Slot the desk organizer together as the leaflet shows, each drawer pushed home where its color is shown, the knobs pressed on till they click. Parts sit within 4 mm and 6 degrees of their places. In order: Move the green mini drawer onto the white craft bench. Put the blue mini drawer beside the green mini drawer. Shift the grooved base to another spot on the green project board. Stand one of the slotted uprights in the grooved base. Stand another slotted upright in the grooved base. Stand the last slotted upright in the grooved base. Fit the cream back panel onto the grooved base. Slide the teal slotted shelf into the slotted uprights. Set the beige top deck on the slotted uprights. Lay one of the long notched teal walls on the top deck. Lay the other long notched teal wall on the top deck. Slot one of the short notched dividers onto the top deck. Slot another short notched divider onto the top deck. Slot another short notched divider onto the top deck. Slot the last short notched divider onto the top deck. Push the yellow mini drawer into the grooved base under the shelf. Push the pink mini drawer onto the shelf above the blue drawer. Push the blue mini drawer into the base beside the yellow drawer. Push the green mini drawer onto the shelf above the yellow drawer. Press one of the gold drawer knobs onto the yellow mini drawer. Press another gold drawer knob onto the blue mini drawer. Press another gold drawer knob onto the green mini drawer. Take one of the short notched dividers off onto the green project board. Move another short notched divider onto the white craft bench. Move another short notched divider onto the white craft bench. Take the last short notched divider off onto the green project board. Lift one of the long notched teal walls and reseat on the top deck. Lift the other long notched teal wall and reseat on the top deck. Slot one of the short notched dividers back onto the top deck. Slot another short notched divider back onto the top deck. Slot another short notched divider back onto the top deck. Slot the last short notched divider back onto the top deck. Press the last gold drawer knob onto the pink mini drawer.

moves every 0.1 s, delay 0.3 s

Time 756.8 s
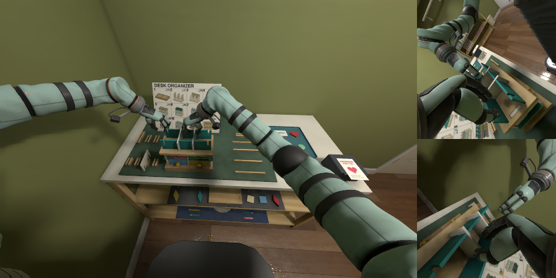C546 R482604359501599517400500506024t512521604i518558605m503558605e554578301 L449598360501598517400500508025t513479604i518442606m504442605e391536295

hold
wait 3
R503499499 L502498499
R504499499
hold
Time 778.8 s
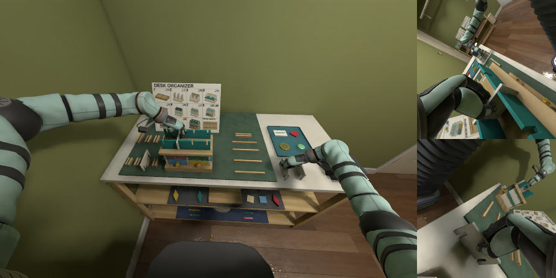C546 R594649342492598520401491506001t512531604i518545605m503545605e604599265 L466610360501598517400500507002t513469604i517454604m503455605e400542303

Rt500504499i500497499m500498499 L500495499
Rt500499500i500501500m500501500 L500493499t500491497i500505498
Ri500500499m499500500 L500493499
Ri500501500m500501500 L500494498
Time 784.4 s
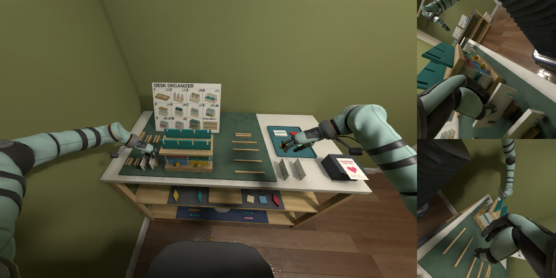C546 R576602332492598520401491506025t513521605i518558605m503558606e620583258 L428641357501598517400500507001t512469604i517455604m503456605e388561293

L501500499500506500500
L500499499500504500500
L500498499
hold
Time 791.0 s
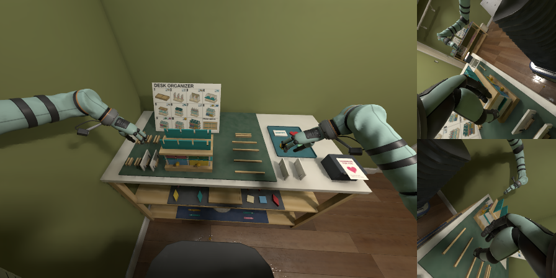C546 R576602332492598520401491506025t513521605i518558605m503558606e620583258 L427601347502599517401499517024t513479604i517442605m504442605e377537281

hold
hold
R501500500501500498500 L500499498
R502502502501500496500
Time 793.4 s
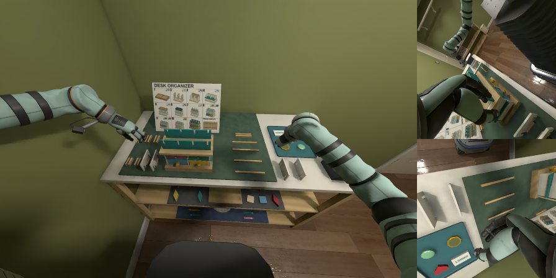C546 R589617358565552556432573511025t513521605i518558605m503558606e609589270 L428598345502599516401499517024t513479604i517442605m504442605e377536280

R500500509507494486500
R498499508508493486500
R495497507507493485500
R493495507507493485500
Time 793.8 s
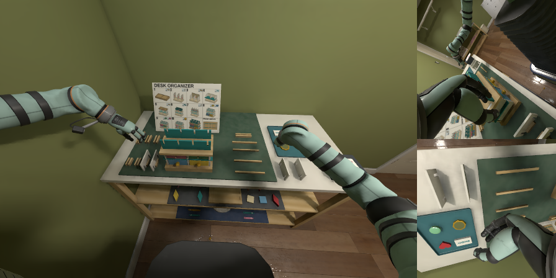C546 R591618363570529566450586514025t513521605i518558605m503558606e607591271 L428598345502599516401499517024t513479604i517442605m504442605e377536280

R491494508507492486500
R490494508507491486500
R490494507507492486500
R490493507507492486500
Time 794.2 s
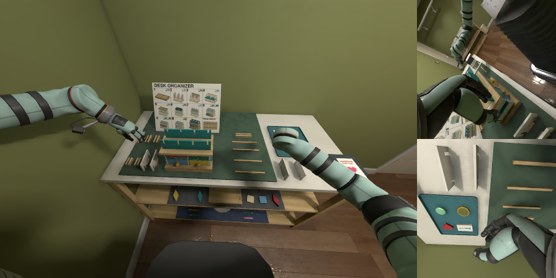C546 R589616368566507575469593520025t513521605i518558605m503558606e605592272 L428598345502599516401499517024t513479604i517442605m504442605e377536280

R490493507507492486500
R490494507507492486500
R490494507507491486500
R491494506506492487500
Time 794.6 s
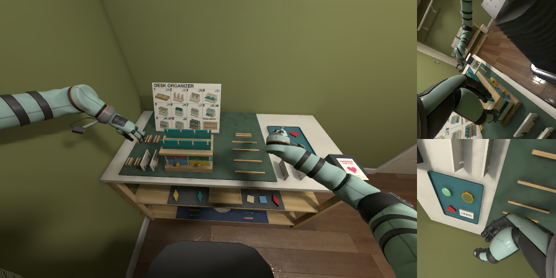C546 R584613372555485582487596526025t513521605i518558605m503558606e604591274 L428598345502599516401499517024t513479604i517442605m504442605e377536280

R495496503504495492500
hold
hold
hold
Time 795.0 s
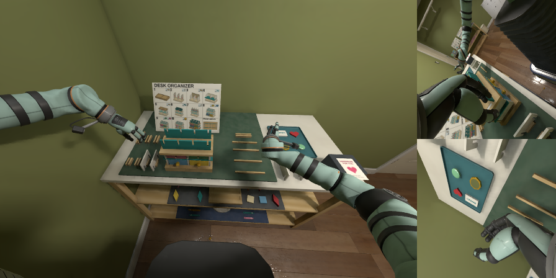C546 R579611376540467586503594534025t513521605i518558605m503558606e603591276 L428598345502599516401499517024t513479604i517442605m504442605e377536280

hold
hold
R501499499
R502499499
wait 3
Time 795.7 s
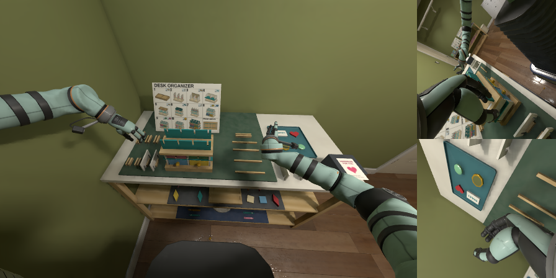C546 R578610376538465586505593536025t513521605i518558605m503558606e603591276 L428598345502599516401499517024t513479604i517442605m504442605e377536280

R494496502503497494500
R488494504505493488500
R485495504506491486500
R484496502506491486500
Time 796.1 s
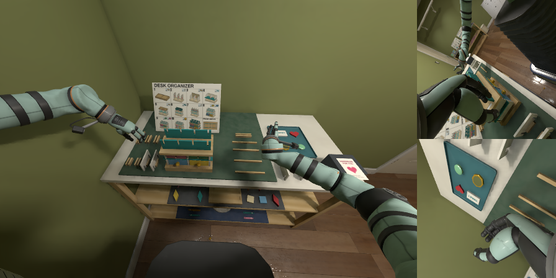C546 R578610376537464586506593536025t513521605i518558605m503558606e603590276 L428598345502599516401499517024t513479604i517442605m504442605e377536280

R482496501506491486500
R480496500506490486500
R480496500506490486500
R480495500506490486500
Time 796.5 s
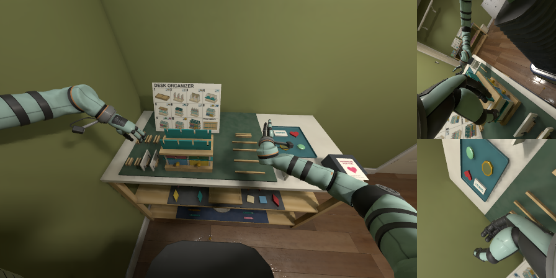C546 R571608378517451586520587546025t513521605i518558605m503558606e602590277 L428598345502599516401499517024t513479604i517442605m504442605e377536280

R480495500506490487500
R480495500506491487500
R479496500506491486500
R479496500506490486500
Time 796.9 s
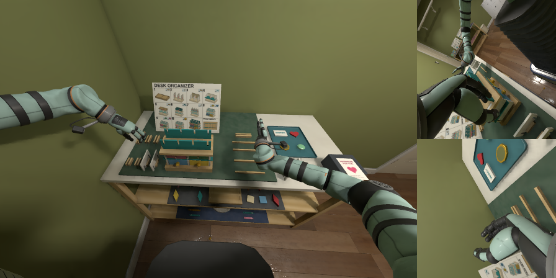C546 R561607379493443582530577557025t513521605i518558605m503558606e600589280 L428598345502599516401499517024t513479604i517442605m504442605e377536280

R480495499506490486500
R480494500506491486500
R480495499505491487500
R481496498505490486500
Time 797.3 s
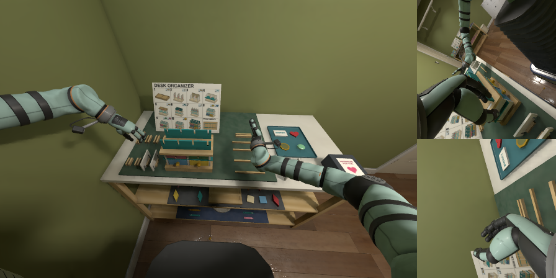C546 R551605379469440574536564568025t513521605i518558605m503558606e598587283 L428598345502599516401499517024t513479604i517442605m504442605e377536280

R483499496506490486500
R484500495506490486500
R485502494506491486500
R486503492506491487500
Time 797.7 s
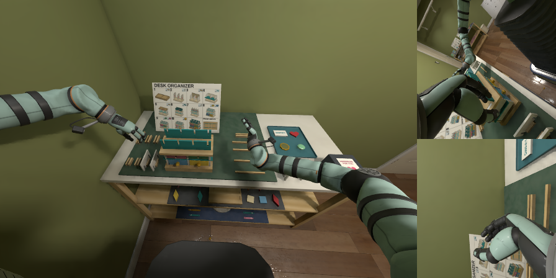C546 R541604379446444563538550578025t513521605i518558605m503558606e597584286 L428598345502599516401499517024t513479604i517442605m504442605e377536280

R486503492505490487500
R485503492505490486500e496489508
R485503491506491486500e495489508
R485502491506491486500
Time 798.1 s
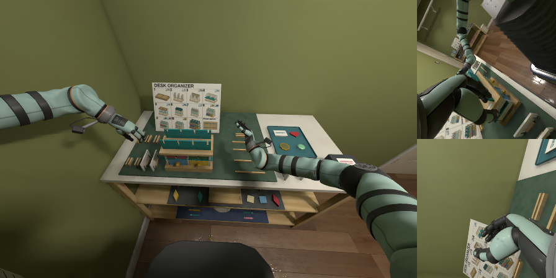C546 R534606376428452549535536586025t513521605i518558605m503558606e595582288 L428598345502599516401499517024t513479604i517442605m504442605e377536280

R485503492506490486500
R486504492505490486500
R486503491505490486500
R486502491506491486500
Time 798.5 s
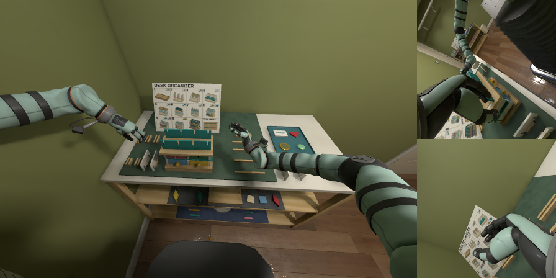C546 R526609373413466535529521593025t513521605i518558605m503558606e594578291 L428598345502599516401499517024t513479604i517442605m504442605e377536280

R485502492506491486500
R486502492505491487500
R488501493504492489500
R490501493504494491500
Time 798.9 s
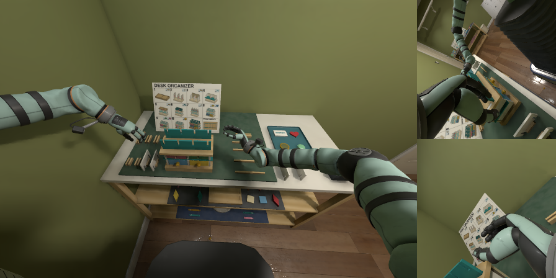C546 R519611369403484519518508598025t513521605i518558605m503558606e592573294 L428598345502599516401499517024t513479604i517442605m504442605e377536280

R493500495503496494500
R496499497501497496500
R498499498
hold
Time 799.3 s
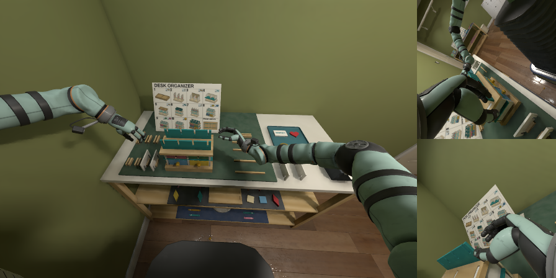C546 R514613366400498508508500600025t513521605i518558605m503558606e590569296 L428598345502599516401499517024t513479604i517442605m504442605e377536280

hold
hold
L501499500501501501500
L499502503505503502500
L497508509512508504500e503500504
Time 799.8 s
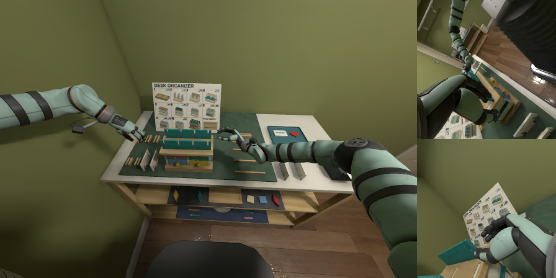C546 R513614366400501506506500600025t513521605i518558605m503558606e589568297 L428598345502599516401499517024t513479604i517442605m504442605e377536280

L494514517520514508500e504500506
L492517524528520512500e504503507
L491518530535526515500e504504507
L493518535541533520500e504507508
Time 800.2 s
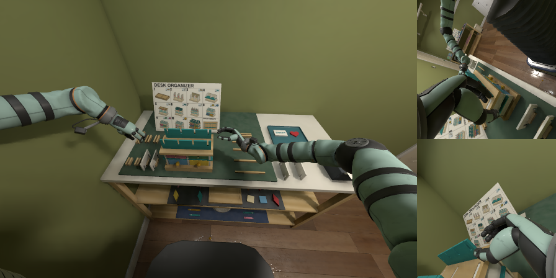C546 R513613366400501506506500600025t513521605i518558605m503558606e589568297 L427601348500596529404492526024t513479604i517442605m504442605e378535280

L496513538546540525500e505507509
L502507536550546530500e505506509
R501499498 L511502531553550534500e506508510
L520496524556553538500e507509511
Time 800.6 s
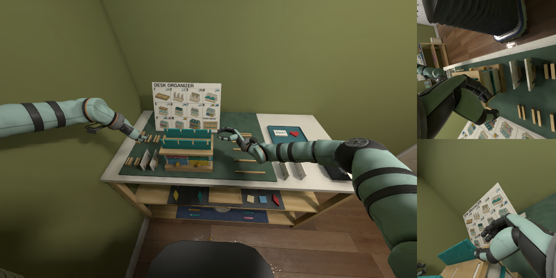C546 R513613366400501506506500600025t513521605i518558605m503558606e589568297 L424609365503566575428449548024t513479604i517442605m504442605e379538283

L524492515558552539500e507510509
L520491506556545536500e505511507
L510491498552536530500e503513505
R500498498501500500500 L500492492548527524500e502514504
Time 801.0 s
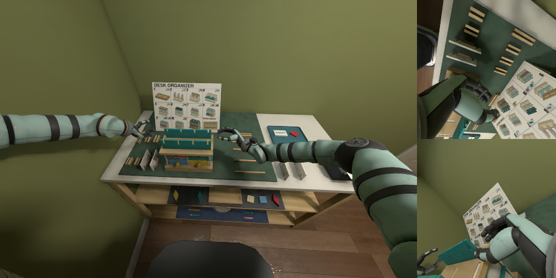C546 R513613366400501506506500600025t513521605i518558605m503558606e589568297 L431608378552508585499401511025t513479604i517442605m504442605e382540287

L496496484544523519500e500516502
L496497479540521516500e500515501
L497499474536520514500e500514501
L498501470532518513500e500512501
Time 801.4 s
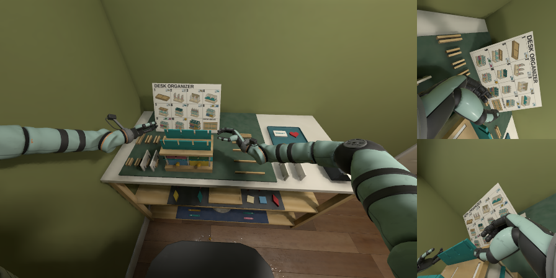C546 R513614366400501506506499600025t513521605i518558605m503558606e589568297 L435605376589488544523429434025t513479604i517442605m504442605e383545289

L498503469528516511500e501511501
L498502472523515508500e501510501
L499502476518512506500e501509501
L500504482512508504500e501508501
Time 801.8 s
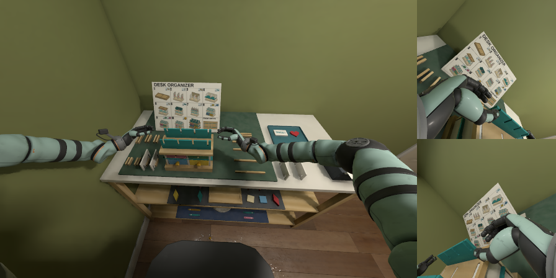C546 R513613366400501507507499600025t513521605i518558605m503558606e590568297 L434605364599493511510476403025t513479604i517442605m504442605e382549288

L500500490507505502500e502504502
hold
hold
hold
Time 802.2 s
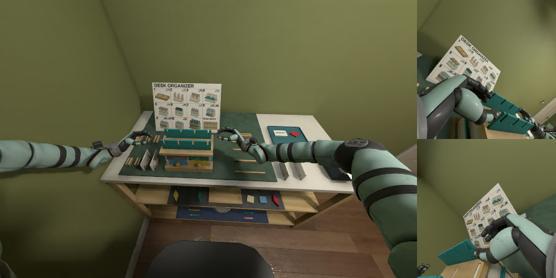C546 R513613366400501506506499600025t513521605i518558605m503558606e589568297 L433608355600501495495500400025t513479604i517442605m504442605e382553288

hold
hold
L502498499
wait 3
R499498499 L503499498
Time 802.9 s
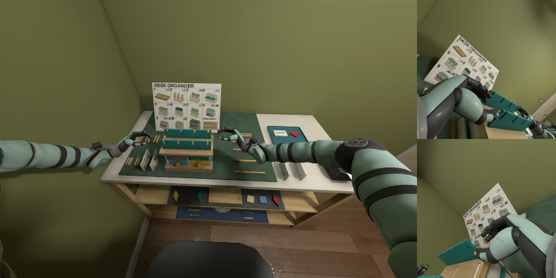C546 R513613366400501506506499600025t513521605i518558605m503558606e589568297 L433608354600501494494501400025t513479604i517442605m504442605e382553289

R498499499 L505501498
R497500500 L506504498
R496500500 L508506498
R494500500 L511507499
R492501500500500501500 L513508499
